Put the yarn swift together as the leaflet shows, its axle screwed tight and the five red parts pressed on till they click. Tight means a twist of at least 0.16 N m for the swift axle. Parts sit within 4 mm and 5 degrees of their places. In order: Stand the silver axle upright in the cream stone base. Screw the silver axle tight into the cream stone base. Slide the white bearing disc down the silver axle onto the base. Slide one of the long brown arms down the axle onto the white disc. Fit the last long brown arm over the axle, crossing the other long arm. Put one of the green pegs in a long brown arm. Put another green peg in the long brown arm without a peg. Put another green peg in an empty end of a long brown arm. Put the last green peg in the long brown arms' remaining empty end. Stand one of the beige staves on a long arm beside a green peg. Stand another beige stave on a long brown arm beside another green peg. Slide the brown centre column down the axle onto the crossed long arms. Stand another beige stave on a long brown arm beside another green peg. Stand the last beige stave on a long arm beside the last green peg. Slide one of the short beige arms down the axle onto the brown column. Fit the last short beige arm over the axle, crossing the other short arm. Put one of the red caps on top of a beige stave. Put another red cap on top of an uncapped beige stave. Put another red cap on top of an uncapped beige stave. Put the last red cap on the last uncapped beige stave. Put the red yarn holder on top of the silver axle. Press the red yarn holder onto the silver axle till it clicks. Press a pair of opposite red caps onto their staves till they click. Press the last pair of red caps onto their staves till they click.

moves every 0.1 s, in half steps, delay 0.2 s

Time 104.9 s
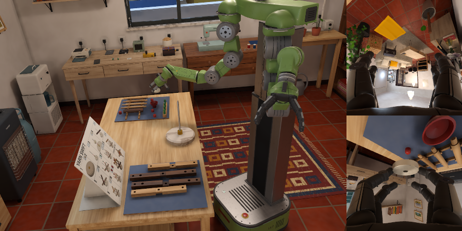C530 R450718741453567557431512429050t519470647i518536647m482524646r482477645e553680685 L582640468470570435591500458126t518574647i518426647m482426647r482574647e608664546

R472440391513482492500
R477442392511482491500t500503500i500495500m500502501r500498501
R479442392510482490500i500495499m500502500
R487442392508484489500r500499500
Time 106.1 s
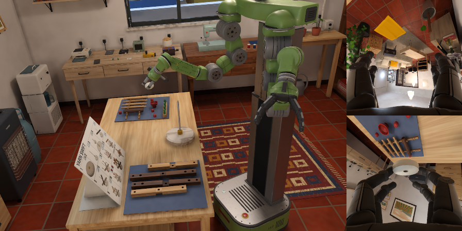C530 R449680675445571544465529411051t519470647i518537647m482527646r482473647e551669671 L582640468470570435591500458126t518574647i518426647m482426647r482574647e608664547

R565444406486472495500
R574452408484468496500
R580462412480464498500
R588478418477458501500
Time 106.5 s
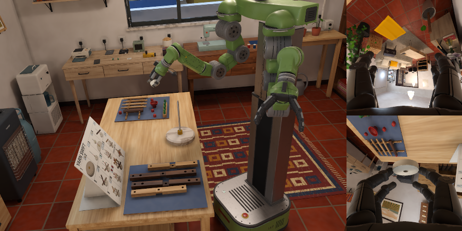C530 R464667651440576523487519403051t519470647i518537647m482527646r482473647e557665669 L582640468470570435591500458126t518574647i518426647m482426647r482574647e608664547

R596498421478452504500
R596522431479450505500
R589548445481452506500
R568564463485460507500
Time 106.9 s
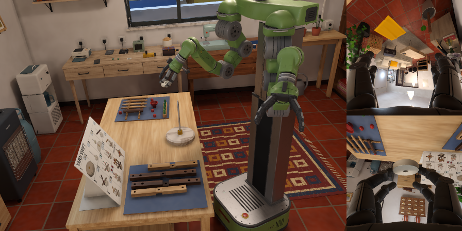C530 R480666636435575495516507401051t519470647i518537647m482527646r482473647e570669675 L583640468470570435591500458126t518574647i518426647m482426647r482574647e607664547

R544572480489474505500
R522566494494486501500
R509556501
R502538504
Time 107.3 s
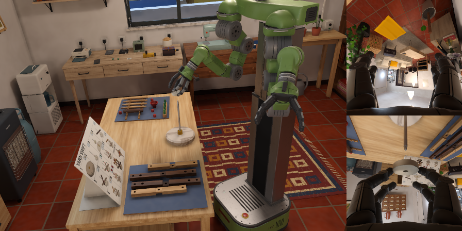C530 R490678629435572476535501406051t519470647i518537647m482527646r482473647e584677685 L583640468470570435591500458126t518574647i518426647m482426647r482574647e607664546

hold
hold
hold
hold
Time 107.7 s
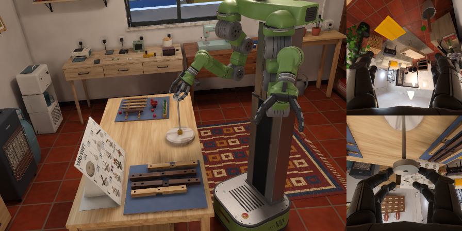C530 R491683629435572476536501407051t519470647i518537647m482527646r482473647e586678686 L582640468470570435591500458126t518574647i518426647m482426647r482574647e607664546

hold
hold
R500502507
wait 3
R501508508498498499500
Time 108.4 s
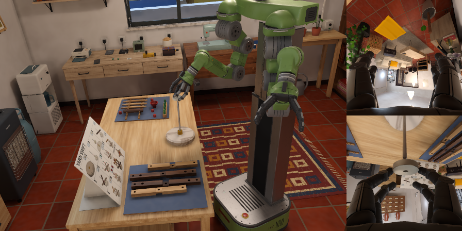C530 R490683630435572476536501407051t519470647i518537647m482527646r482473647e586678686 L582640468470570435591500458126t518574647i518426647m482426647r482574647e607664546

R500516510
R500520510498500499500
R501520506
R501518506
R501516506
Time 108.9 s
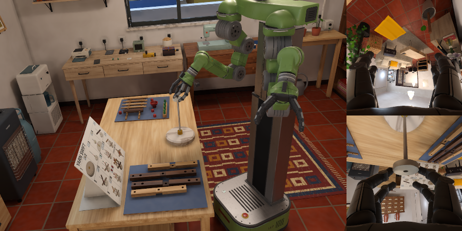C530 R490686630436572475536499407051t519470647i518537647m482527646r482473647e587679687 L582640468470570435591500458126t518574647i518426647m482426647r482574647e607664546

R499512504
hold
hold
R503504507
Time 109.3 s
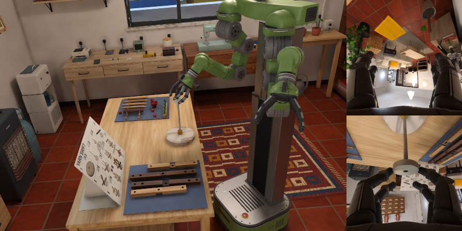C530 R490688630436572475536499407051t519470647i518537647m482527646r482473647e588679687 L582640468470570435591500458126t518574647i518426647m482426647r482574647e607664546

hold
R501506508
R499506509
hold
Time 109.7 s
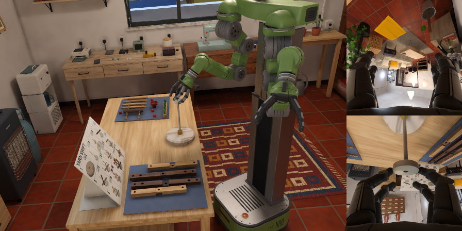C530 R490688630436572475536499407051t519470647i518537647m482527646r482473647e588679687 L582640468470570435591500458126t518574647i518426647m482426647r482574647e607664546

R498506506i500494499r500501500
R496506505m500499500
R498506503
R502506501
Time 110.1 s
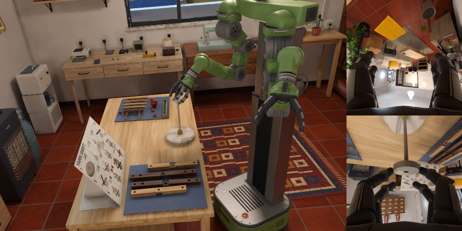C530 R490689630436572475536499407051t519471647i518538647m482527646r482473647e588679687 L583640468470570435591500458126t518574647i518426647m482426647r482574647e607664547

R505506504i500495500
Rm500501500r500499500
R503502510
hold
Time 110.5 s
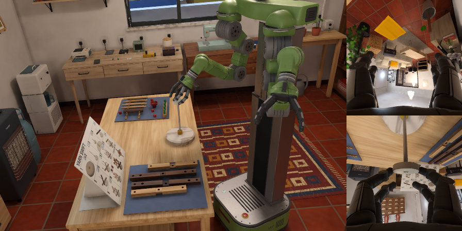C530 R490689630436573475536499407051t519470647i518537647m482526646r482473647e588679687 L582640468470570435591500458126t518574647i518426647m482426647r482574647e607664547

R500502507
hold
hold
Rr500501500
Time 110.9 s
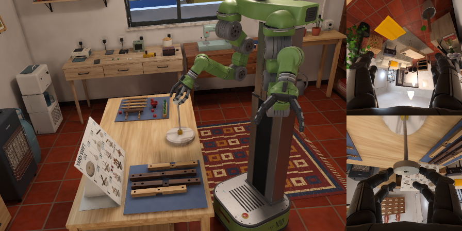C530 R490689631436572475536499407051t519471647i518538647m482527646r482473647e589679687 L583640468470570435591500458126t518574647i518426647m482426647r482574647e607664546

Ri500494499
hold
R499506504
R501518506r500499500
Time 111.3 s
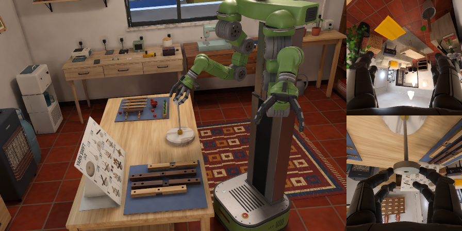C530 R490689631436572475536499407051t519471647i518538647m482527646r482473647e589679687 L582640468470570435591500458126t518574647i518426647m482426647r482574647e607664547

R500530507
R501542508i500495500
R503548507
R501552506i500493500m500499500r500501500
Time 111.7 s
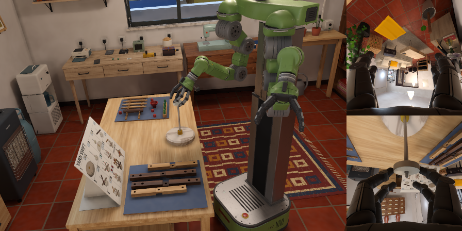C530 R490696631436572475536499407051t519471647i518539647m482527646r482473647e590680688 L583640468470570435591500458126t518574647i518426647m482426647r482574647e607664547

R501554506
R501554506i500493499
R503554507
R503554507
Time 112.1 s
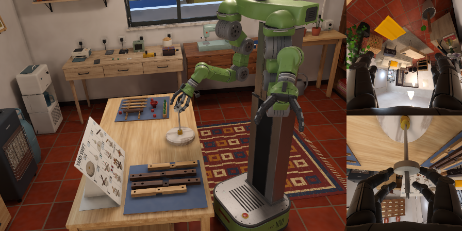C530 R490705631436573475536499407051t519471647i518539647m482527646r482473647e593681690 L582640468470570435591500458126t518574647i518426647m482426647r482574647e607664547

R503554507i500494499m500501500
R504554505r500499500
R501554506
R501554506
